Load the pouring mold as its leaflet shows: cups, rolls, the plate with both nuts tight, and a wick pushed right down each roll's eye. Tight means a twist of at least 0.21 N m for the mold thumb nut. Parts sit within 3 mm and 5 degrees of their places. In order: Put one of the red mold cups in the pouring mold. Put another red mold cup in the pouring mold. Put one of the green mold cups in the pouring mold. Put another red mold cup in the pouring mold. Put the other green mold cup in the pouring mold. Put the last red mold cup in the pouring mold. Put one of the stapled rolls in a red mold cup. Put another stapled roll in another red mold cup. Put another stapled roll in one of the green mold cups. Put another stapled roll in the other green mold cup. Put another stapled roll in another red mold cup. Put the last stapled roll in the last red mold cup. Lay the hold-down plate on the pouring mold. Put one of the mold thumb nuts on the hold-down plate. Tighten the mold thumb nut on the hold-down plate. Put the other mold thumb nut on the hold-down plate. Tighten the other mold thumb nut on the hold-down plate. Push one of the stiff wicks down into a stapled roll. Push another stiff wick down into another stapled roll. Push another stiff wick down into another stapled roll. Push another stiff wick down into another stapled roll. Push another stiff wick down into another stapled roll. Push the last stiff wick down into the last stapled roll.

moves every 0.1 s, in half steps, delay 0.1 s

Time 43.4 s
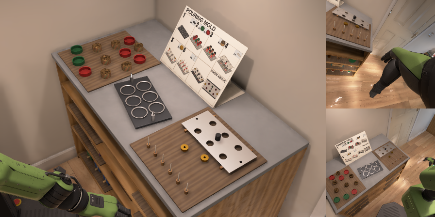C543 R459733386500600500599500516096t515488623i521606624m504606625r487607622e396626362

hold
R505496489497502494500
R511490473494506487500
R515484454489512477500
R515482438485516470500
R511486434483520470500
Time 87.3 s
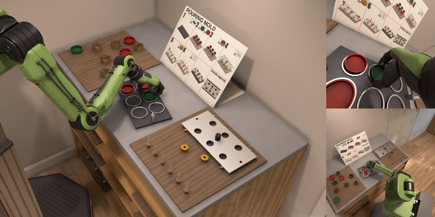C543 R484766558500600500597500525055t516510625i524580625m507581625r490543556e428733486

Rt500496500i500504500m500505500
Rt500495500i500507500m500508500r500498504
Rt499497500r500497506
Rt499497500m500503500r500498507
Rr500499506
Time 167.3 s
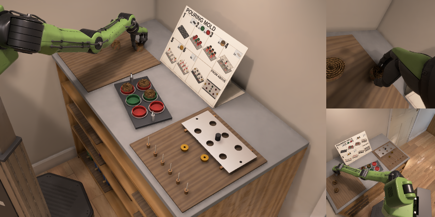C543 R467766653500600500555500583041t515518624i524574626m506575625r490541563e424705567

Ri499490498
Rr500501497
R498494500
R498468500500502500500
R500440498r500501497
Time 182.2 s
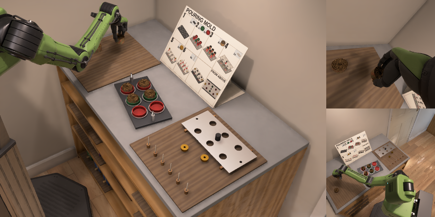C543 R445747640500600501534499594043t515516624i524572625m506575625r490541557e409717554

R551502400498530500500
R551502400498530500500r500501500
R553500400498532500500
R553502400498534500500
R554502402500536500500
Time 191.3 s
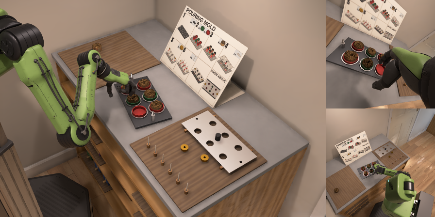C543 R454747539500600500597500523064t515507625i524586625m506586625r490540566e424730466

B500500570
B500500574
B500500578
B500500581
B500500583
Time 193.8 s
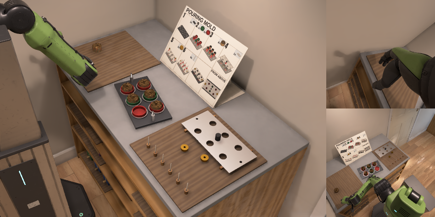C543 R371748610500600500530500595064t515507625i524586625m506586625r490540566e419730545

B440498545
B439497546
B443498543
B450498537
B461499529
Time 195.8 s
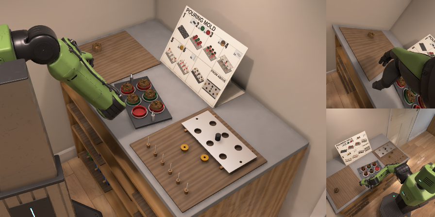C543 R412747570500600500543500590064t515507625i524586625m506586625r490540566e450729500

hold
hold
R501500530500504500500
R501502564500508500500
R500504593500510500500
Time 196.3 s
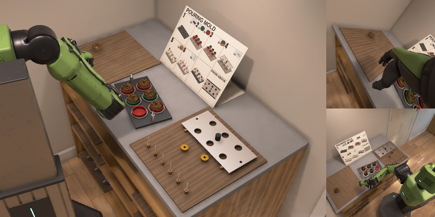C543 R411747572500600500543500590064t515507625i524586625m506586625r490540566e448730502

R501504604500508500500
R502504608
R504502608
R506502608
R504502608502498500500
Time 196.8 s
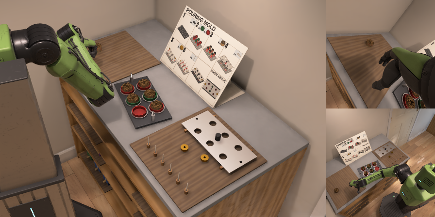C543 R411749599500600499548500588064t515507625i524586625m506586625r490540566e437731521

R504504608502494500500
R504504610502492500500
R504504608502492500500
R504504608502490500500
R505516604502488500500
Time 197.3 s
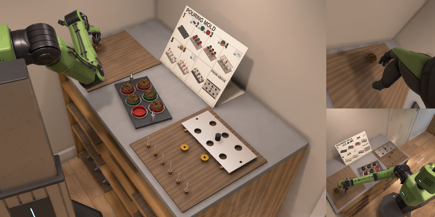C543 R412750628500600499544501590064t515507625i524586625m506586625r490540566e425725540

R503532596502486500500
R502544570504488500500
R503546544504490500500
R506530517
R504510504
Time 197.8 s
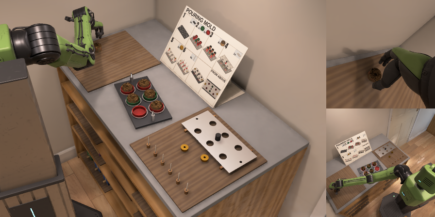C543 R412759650500600499534501594064t515507625i524586625m506586625r490540566e416715554

R502502500
hold
hold
hold
hold
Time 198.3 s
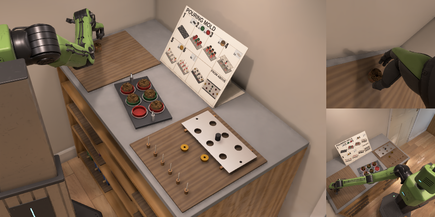C543 R412760650500600500534500594064t515507625i524586625m506586625r490540566e416714554

hold
R502498500
hold
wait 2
R502524500500498500500
R502546500500496500500t500503499i500495500m500496500
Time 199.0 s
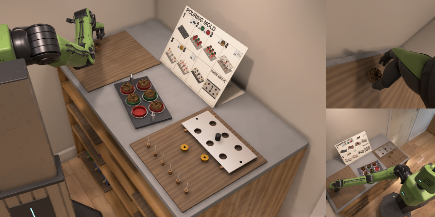C543 R413760651500600500534500594064t515507625i524586625m506586625r490540566e416714554

R502538500t500504499m500495500
Rt500504500i500495500m500495500
Rt500505500i500495500m500495500
Rt500505500i500495500m500495500
Ri500495500m500495500
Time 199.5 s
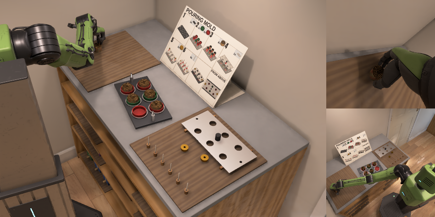C543 R413766651500600500532500595052t515513624i524579625m506579625r490540566e416715554

Rt500504500i500495500m500495500
Rt500504500i500495500m500495500
Rt500504500i500495500m500495500
Rt500502500i499499500m500499500
Rt500509499i499497499m500497499r500500498
Rt501516498i499494499m500495498r500500497
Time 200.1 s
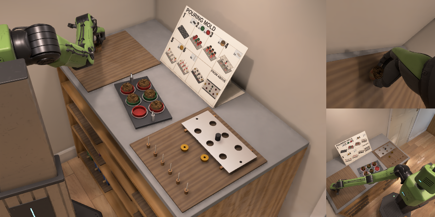C543 R413766650500600500532500595043t515516624i524574626m506574625r490540566e416715554

Rt501518497i499492499m500493498
Rt501518497i499491499m500491498r500500497
Ri499490498r500500497
hold
Rr500500497
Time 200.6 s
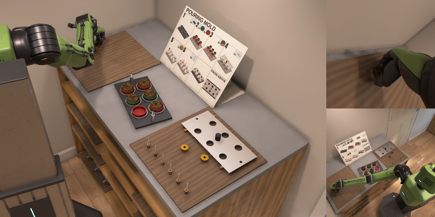C543 R413766650500600500532500595040t515518624i524573625m507573625r490540561e416715554

hold
hold
Rr500501498
R498500500
hold
Rr500501499
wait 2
R500468500500504500500r500501499
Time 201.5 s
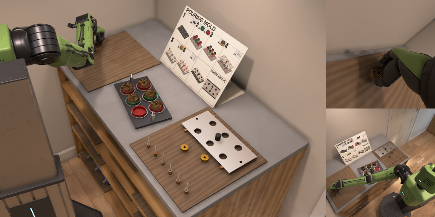C543 R413766651500600500532500595040t515518624i524573625m507573625r490542557e416715554

R498434496500506500500
R498414484500508500500
R498418462500510500500
R500444430500514500500
R499476403498514500500
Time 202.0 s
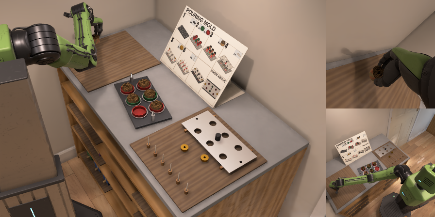C543 R413749645500600501539499592040t515518624i524573625m507573625r490543556e419716552

R498496388498512500500
R497500386498512500500
R497500384498510500500
R495502384498508500500
R495502386498506500500
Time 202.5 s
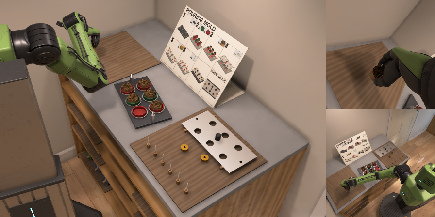C543 R413747615500600501548499588040t515518624i524573625m507573625r490543556e430727534

R495502386
R495502386
R496502388498498500500
R495502404498496500500
R496502426498496500500
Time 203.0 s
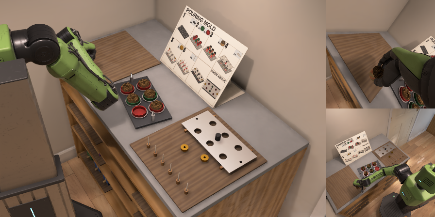C543 R412747586500600501549499587040t515518624i524573625m507573625r490543556e442731514

R498502460
R496502486498498500500
hold
hold
B500500499
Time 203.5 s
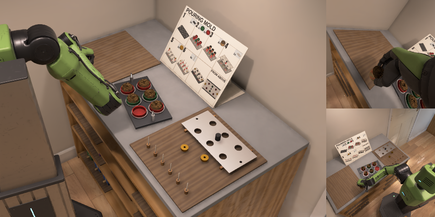C543 R412747578500600500547500588040t515518624i524573625m507573625r490543556e446731507

Rt502518496m499491497 B500500493
B500500481
B500500467
R502500500 B500500454
B500500444
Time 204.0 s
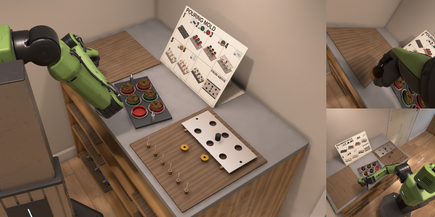C543 R419747575500600500553500585040t516518624i524573625m506573625r490543556e448731503

B500500436
B500500429
R500500498 B500500425
B500500423
R502498498 B500500424
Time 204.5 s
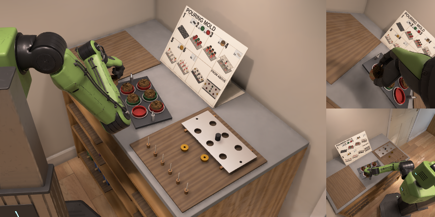C543 R447748559500600500573500569040t516518624i524573625m506573625r490543556e456731483

B500500427
R500498500500500500500 B500500434
B500500442
B500500452
R500500502 B500500464
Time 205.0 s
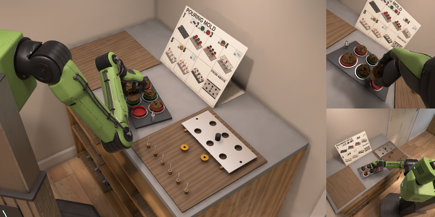C543 R469747538500600500587500549040t516518624i524573625m506573625r490543556e459731461

B500500478
R498500502t500518497m500492498 B500500491
hold
hold
hold
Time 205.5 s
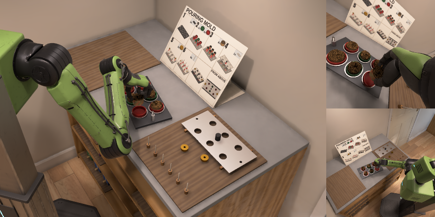C543 R473747532500600500590500544040t515518624i524573625m506573625r490543556e459731454

hold
hold
hold
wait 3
R504524500500496500500
R508548499500492500500
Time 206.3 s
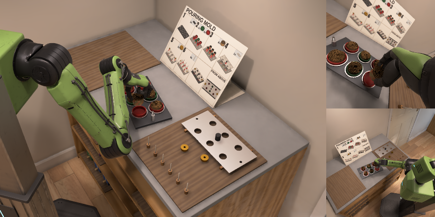C543 R473748532500600500590500544040t515518624i524573625m506573625r490543556e459731454

R508554497500488500500
R504548500500488500500
R500538500500490500500
R498530500502492500500
R500524500502492500500
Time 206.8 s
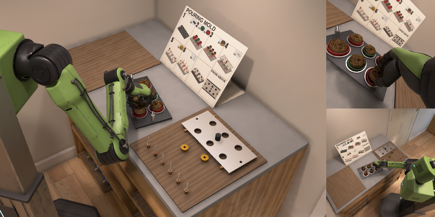C543 R475760532500600500585500552040t515518624i524573625m506573625r490543556e457730447

R500522498500494500500t501514498i500494499m500494498
R500512500500496500500t500505500i500498500m500498500
Rt500499500i500501500m500501500
Rt500498500i500502500m500502500
Rt500497500i500504500m500504500
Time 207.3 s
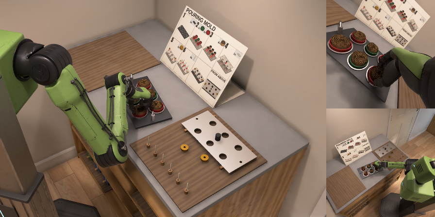C543 R475764532500600500583500556043t515516625i524574626m506574625r490543556e456730445

Rt500496500i500504500m500504500
Rt500494500i500508500m500508500r500498504
R498500500t500496500r500497506
Rr500498508
hold
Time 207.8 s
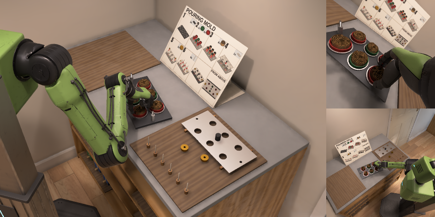C543 R475764532500600500583500556057t514510625i524582625m506582625r490540560e456730445

R500500500t501500500r500500504
hold
hold
R500472500500508500500t500501500
R500440502500518500500
R499420508500520500500
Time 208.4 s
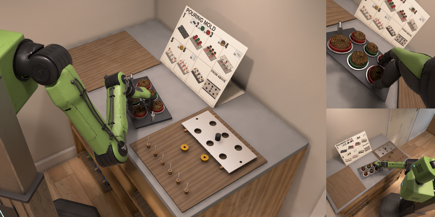C543 R475762532500600500584500554058t515510624i524583625m506583625r490540566e457730446

R496416519498516500500t500504500i500496500m500496500
R491434545498496500500t500512500i500488500m500488500
R486462576500476500500t500503500i499498500m500498500
R484484594500464500500t500509499i499496499m500496499r500500498
R483494600500462500500t500503500i500496500m500496500r500500501
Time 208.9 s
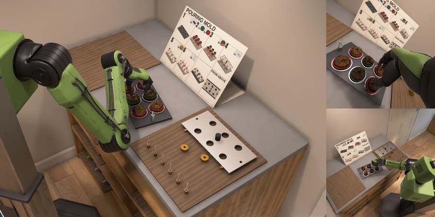C543 R473744541500600500585500552042t515518625i524575626m506575625r490540566e456733464

R481498603500462500500i500495500m500495500r500500501
R481500603500464500500t500499500i500499500m500499500
R481500603502468500500t500507499i500497499m500498499r500500499
R479500603502470500500t500502500i500499500m500499500r500501500
R479502603502472500500t500505499i500497500m500497500r500500499
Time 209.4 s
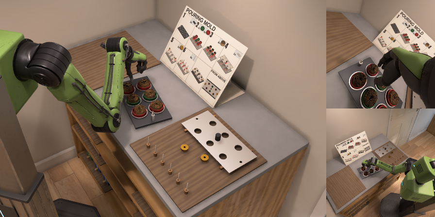C543 R468744569500600499564501577036t515521624i524572625m506573625r490540566e446735488

R481502605502474500500t501510498i499494499m500494499r500500497
R481500605502476500500t500498500i500501500m501500500r500500501
R481500603502478500500i500502501
R481500601502480500500m500503501r500500502
R481502599502482500500
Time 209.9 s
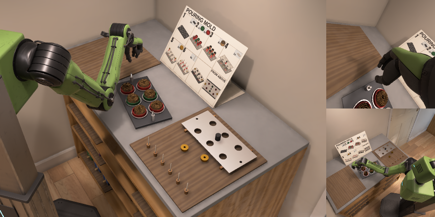C543 R463744596500600499544500590030t515525624i523570625m507570625r490540566e439727510

R485502584502486500500
R489502564502490500500
R494500533
R497500510
hold
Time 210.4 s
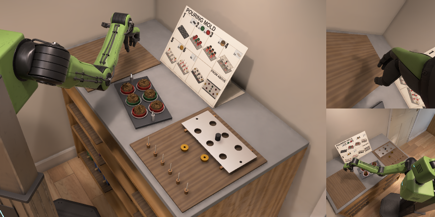C543 R460744615500600500533500594034t515522624i523571626m506571625r490540566e436717524

R500502498500500500500
B500500499
R500500500 B500500494
B500500485
B500500473
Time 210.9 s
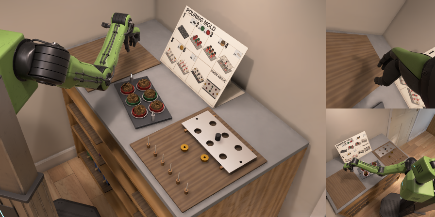C543 R460744615500600500533500594034t515522624i523571626m506571625r490540566e436717524

R504500498 B500500462
B500500452
B500500444
B500500436
R500500498 B500500430
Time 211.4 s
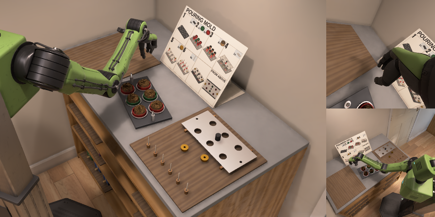C543 R483744600500600500547500588034t515522624i523571626m506571625r490540566e445717513

B500500425
B500500421
B500500419
B500500420
R500498500 B500500420
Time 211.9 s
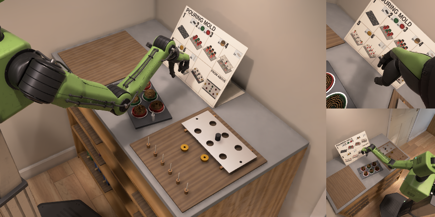C543 R517744563500600500570500572034t515522624i523571626m506571625r490540566e457717491

B500500423
B500500427
B500500433
B500500441
B500500449
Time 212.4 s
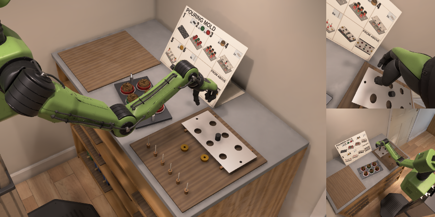C543 R540744519500600500587500550034t515522624i523571626m506571625r490540566e463717466

B500500458
R500500502 B500500469
B500500480
R500500502 B500500490
R500500502
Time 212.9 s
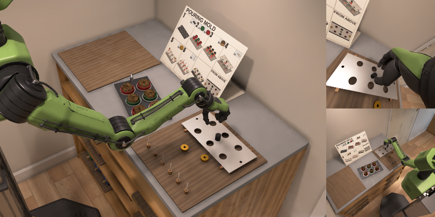C543 R547744495500600500593500537034t515522624i523571626m506571625r490540566e463717453

hold
hold
hold
R512526503
R525552505
R531562507500502500500
